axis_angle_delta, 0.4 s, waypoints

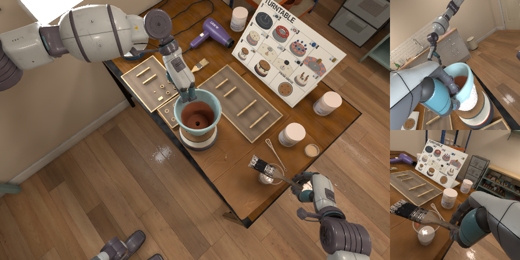R 820 -228 901, -5 26 -97, 97 25 2, 7, tips 22 47 151, 33 75 154, 8 74 153. L 742 273 996, -1 -14 -99, 8 99 -14, 0, tips 21 -47 152, 34 -66 154, 10 -66 153. Base. Camera 513 -40 1695, 22 26 -94, 73 -68 -1

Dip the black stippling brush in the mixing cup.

right position: 0.0 0.0 -0.2; rotation: 0.71 -0.70 0.00 1.0; gripper: 0.0; thumb: 0.2 2.3 -1.0; index: -0.2 -1.4 -0.5; middle: 0.0 -0.9 -0.4
left position: 0.0 0.0 -0.1; rotation: 0.69 -0.07 -0.72 0.2; thumb: 0.1 -2.6 -1.1; index: -0.3 1.3 -0.6; middle: -0.2 1.2 -0.7
base: 0.0 0.0 0.0
